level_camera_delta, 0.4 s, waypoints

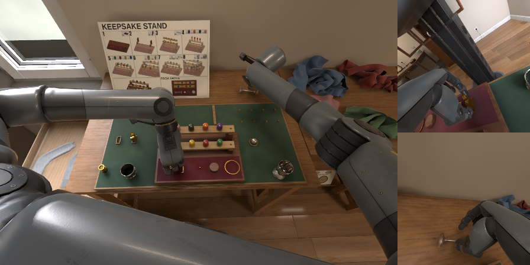R 233 574 611, -20 98 4, 54 8 84, 9, tips 17 28 123, 25 64 125, 6 44 75, -13 40 67. L -90 574 230, 2 100 -3, -27 3 96, 12, tips 16 -27 123, 25 -65 124, 6 -45 64, -14 -43 57. Base. Head 14 58. Camera 636, 0 85 53, 100 0 0

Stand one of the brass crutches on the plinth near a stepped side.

R500500500500500500501t500501500i500500500m500499500r500500500 L500494500500500500508t500506500i500495500m500502506r500502506 B500500500
